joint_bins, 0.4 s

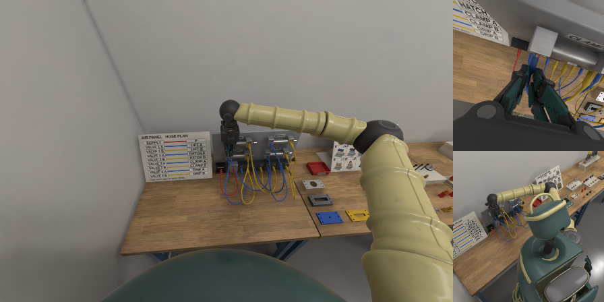R joints 91 27 91 107 -94 -89 71, 689 49 283, 10 2 -99, 17 -98 0, 11. Torso joints 746. Head 6 43. Camera 131 8 800, 73 7 -68, 10 -100 0

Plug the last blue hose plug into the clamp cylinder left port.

127 128 127 126 127 129 127 0 131 128 128
